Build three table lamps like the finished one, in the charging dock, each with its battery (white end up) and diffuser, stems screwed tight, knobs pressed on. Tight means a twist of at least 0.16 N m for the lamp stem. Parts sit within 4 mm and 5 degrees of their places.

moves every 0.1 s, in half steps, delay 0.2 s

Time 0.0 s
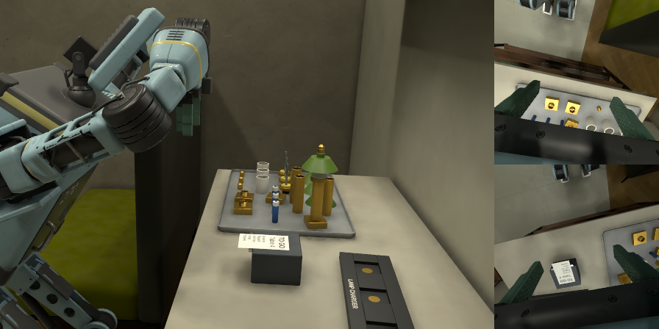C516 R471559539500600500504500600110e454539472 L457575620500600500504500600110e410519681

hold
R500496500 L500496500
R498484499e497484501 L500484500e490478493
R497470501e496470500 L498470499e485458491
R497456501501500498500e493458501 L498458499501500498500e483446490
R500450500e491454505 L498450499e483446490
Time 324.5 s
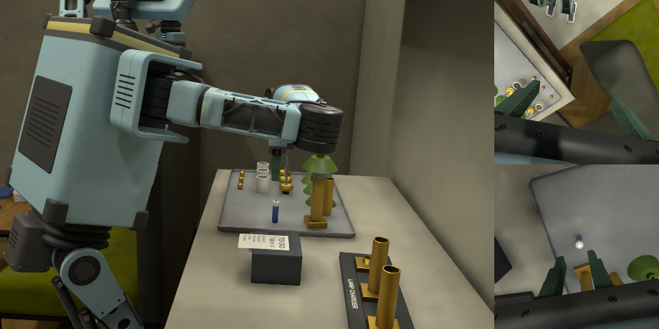C516 R526604583499600499504501600034e541549508 L440540666500600500436500577110e363475671

R500530500
R501514498
R501504498
hold
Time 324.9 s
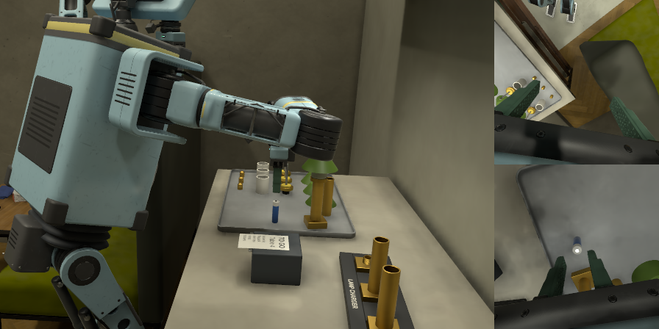C516 R526610583499600499504501600034e540552508 L440540666500600500436500577110e363475671

hold
R500502500500500500503
R500508500
R500512500500500500495
R500512500
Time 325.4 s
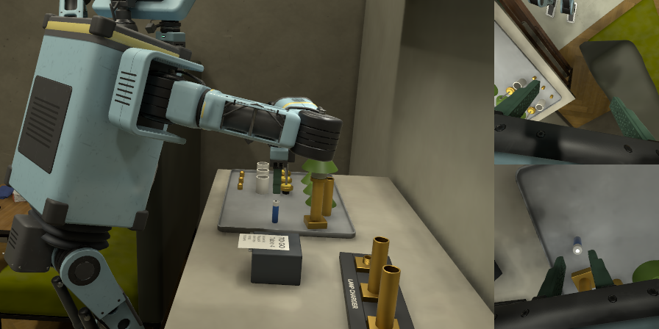C516 R527611583500600499504501600037e540553508 L440540666500600500436500577110e363475671

R500510500
R500510500
R500512500
R500512500501500498500
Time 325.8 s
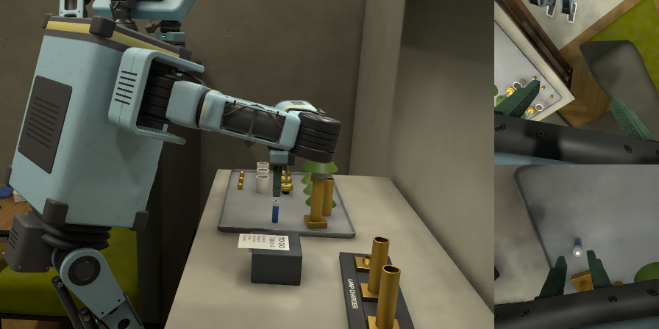C516 R527613583500600499504501600032e540554508 L440540666500600500436500577110e363475671

R500512500
R500512500
R500512500
R501510498502500501503
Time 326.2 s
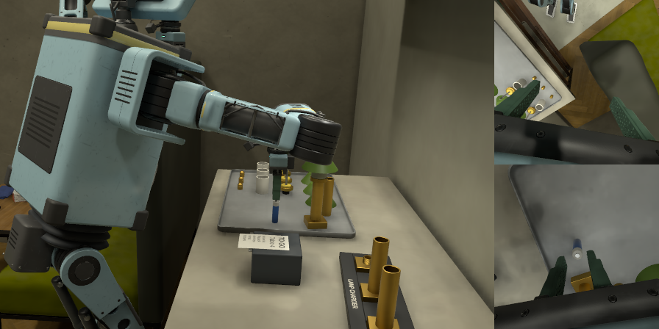C516 R527616583500600500504500600032e540555508 L440540666500600500436500577110e363475671

R501510498
R500512500500500500495
R499512502
R500512500
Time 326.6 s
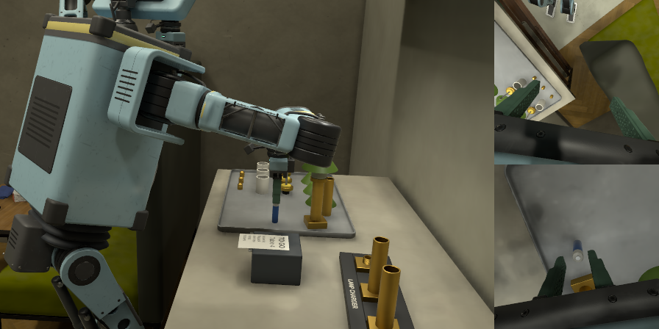C516 R527618583500600501504499600035e540556507 L440540666500600500436500577110e363475671

R500512500
R500512500
R499510502
R499510502e502498501
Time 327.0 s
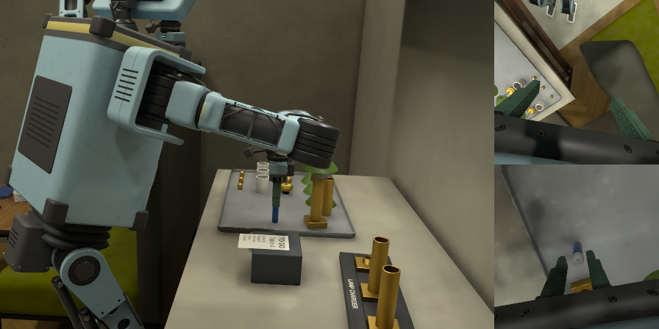C516 R527621583500600500504500600030e539557507 L440540666500600500436500577110e363475671

R500512500
R500512500
R500512500
R500508500
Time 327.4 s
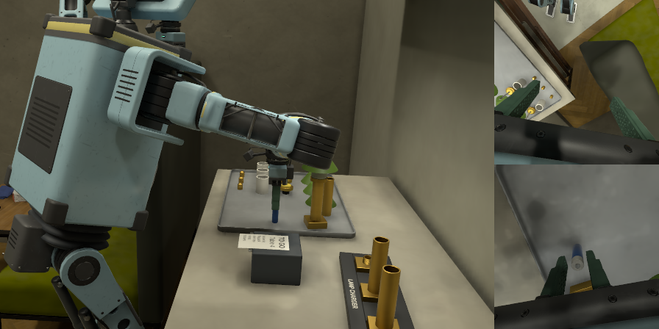C516 R526623583500600500504500600030e539557508 L440540666500600500436500577110e363475671

hold
hold
R500500500500500500495
hold
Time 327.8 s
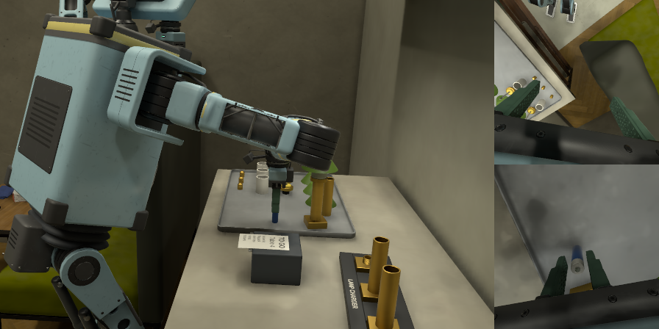C516 R526625583500600500504500600030e539558508 L440540666500600500436500577110e363475671

R500500500500500500495
hold
R500500500500500500495
hold
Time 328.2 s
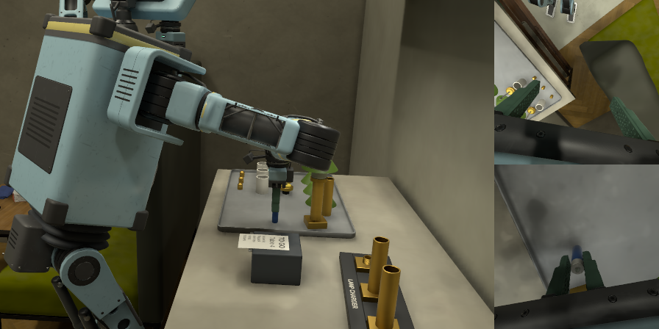C516 R526625583500600500504500600021e539558508 L440540666500600500436500577110e363475671

R500500500500500500495
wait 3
R500486500
R500470500
R499454502
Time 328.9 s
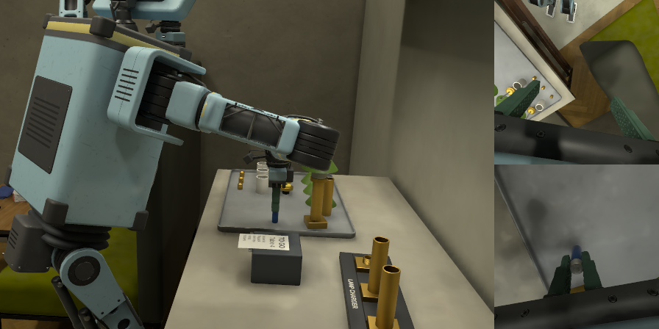C516 R526624583500600500504500600017e539557508 L440540666500600500436500577110e363475671

R497440501
R496424500
R496410498
R495404491
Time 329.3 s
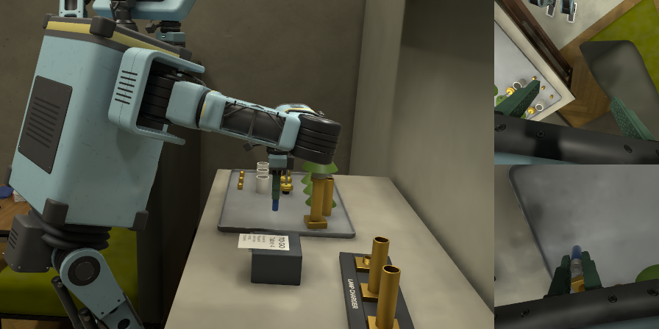C516 R526611583500600501504499600017e540552507 L440540666500600500436500577110e363475671

R497408479500502500500
R495434449500512500500e494462451
R493462420499522502500
R493484402499528502500
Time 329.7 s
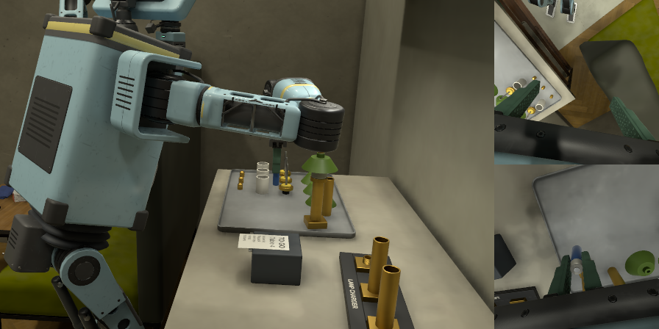C516 R525593578501600501507499600017e540544502 L440540667500600500436500577110e363475671

R497496397499530502500
R506502406500532500500
R516502419500532500500
R522500429498534499500
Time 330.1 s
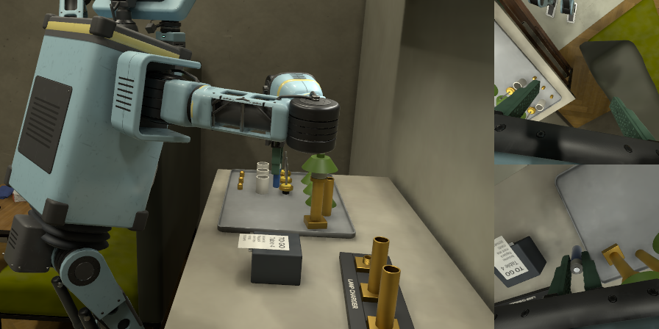C516 R525591557500600501529499596017e532541480 L440540666500600500436500577110e363475671

R528500436497536501500
R532500440499538502500
R538500443500536500500
R540502446501536498500
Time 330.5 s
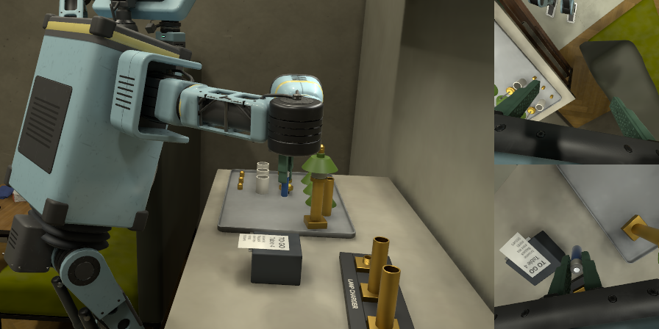C516 R531591542500600500554500584017e523539466 L440540666500600500436500577110e363475671

R543504450500536500500
R548508454500536500500
R551510457498536499500
R552512458498536499500
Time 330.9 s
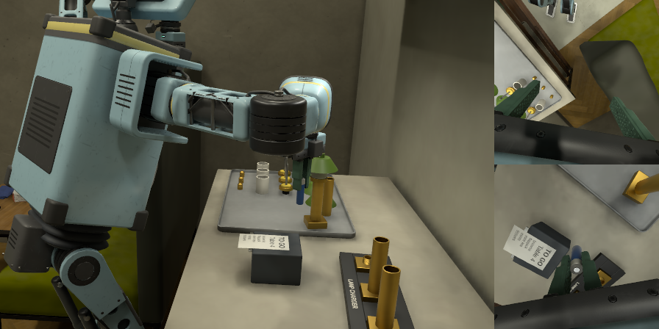C516 R540592532500600501574499567017e515537458 L440540666500600500436500577110e363475671

R553512463500536500500
R555514466500538500500
R556518469500538500500
R556520471500536500500
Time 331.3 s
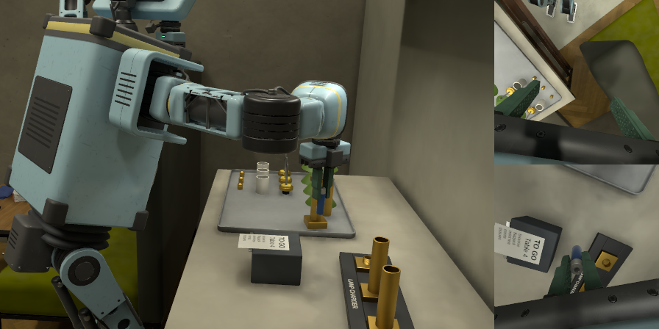C516 R552594523500600500590500544017e513536456 L440540666500600500436500577110e363475671

R556518473501536498500
R556516475499536497500
R553518476498534499500
R548516478500530500500
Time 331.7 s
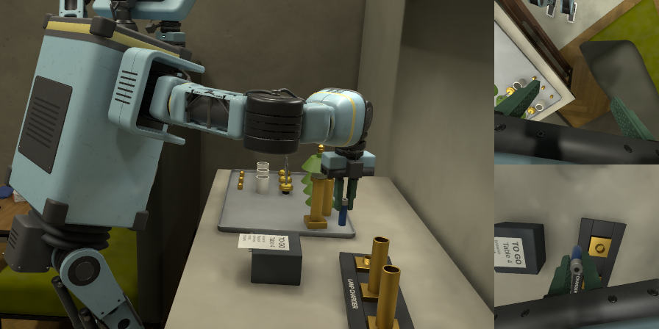C516 R564598517500600500598500518017e515537458 L440540666500600500436500577110e363475671

R542512480501528498500
R534510483501522498500
R528510487500518500500
R522508490500514500500
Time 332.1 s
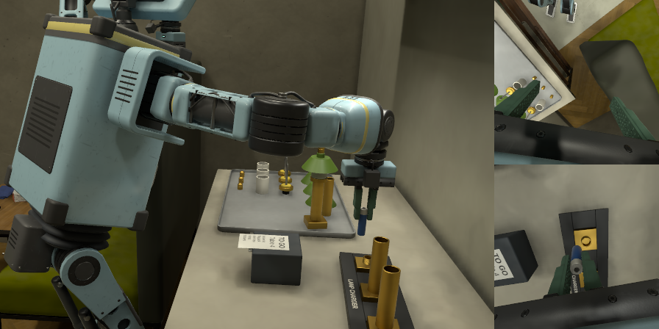C516 R573602513500600501600500497017e517538460 L440540666500600500436500577110e363475671

R517504492498510499500
hold
R503500499500502500500
hold
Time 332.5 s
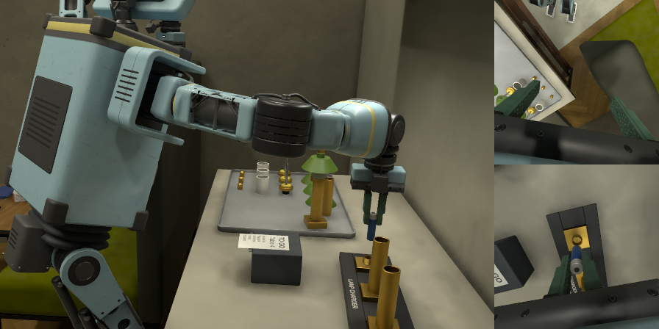C516 R577603511500600500599500489017e519539461 L440540666500600500436500577110e363475671

hold
R500504500
R501510498
R500518500
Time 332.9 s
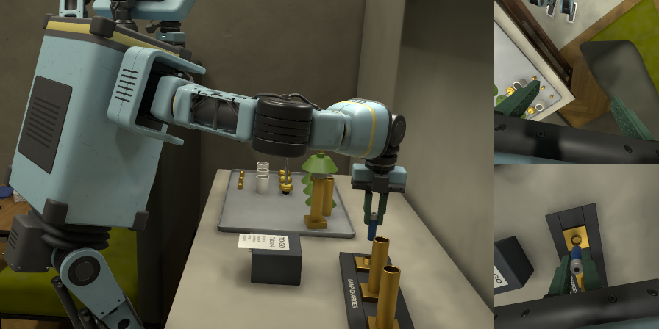C516 R577603511500600500599500489017e519539461 L440540666500600500436500577110e363475671

R500522500
R499526502
R499526502
R499524502
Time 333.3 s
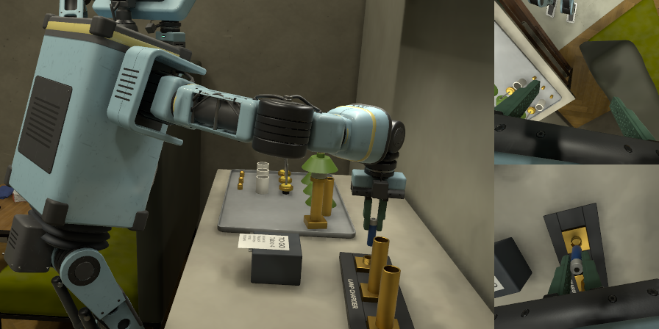C516 R577608511500600500599500489017e519540462 L440540666500600500436500577110e363475671

R500518500
R500514500
R499508502
R499504502
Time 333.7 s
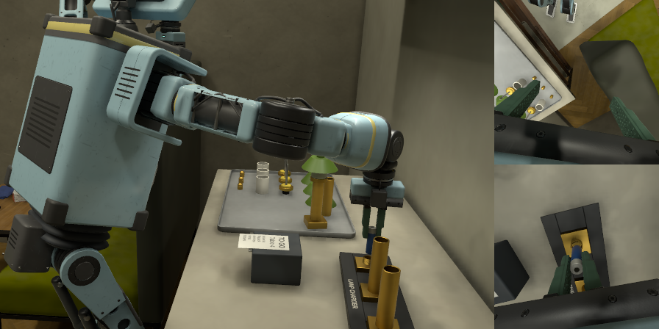C516 R577612511500600500599500489017e520540462 L440540666500600500436500577110e363475671

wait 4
R500500500
R500502500
R500506500
R500506500
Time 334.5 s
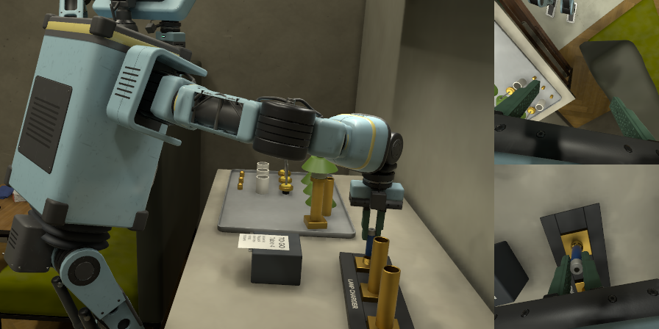C516 R577613512500600500599500489017e520540462 L440540666500600500436500577110e363475671

R499506502
R499506502
R500506500
R501504498
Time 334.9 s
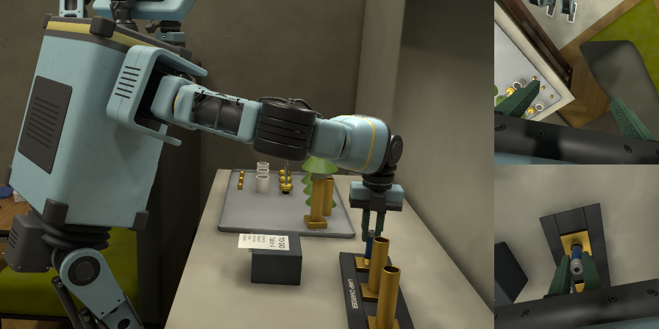C516 R577614512500600500599500489017e520541463 L440540666500600500436500577110e363475671

R500506500
R500506500
R500506500
R500506500
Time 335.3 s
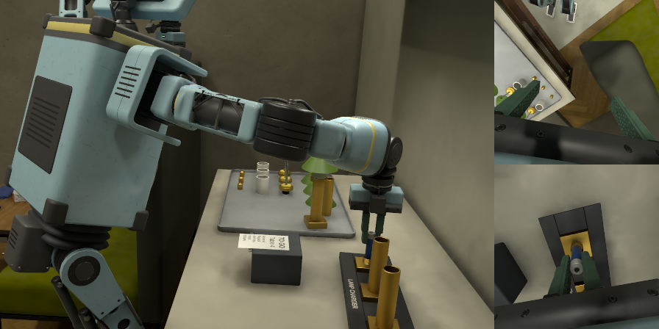C516 R577615512500600500599500489017e520541463 L440540666500600500436500577110e363475671

R500506500
R500506500
R500506500
R500506500
